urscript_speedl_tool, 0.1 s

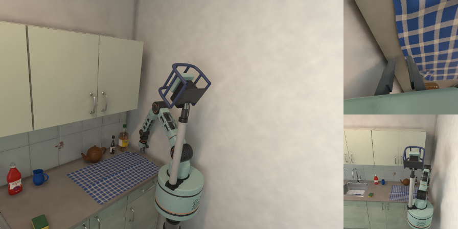R -141 1030 1837, 0 99 13, -67 10 -74, 24. Camera 1982, 4 31 95, 99 -14 0

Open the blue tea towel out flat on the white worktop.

speedl(in_tool([-0.038, 0.034, -0.007, -0.14, -0.11, 0.67]), a=5)
rq_move(178)
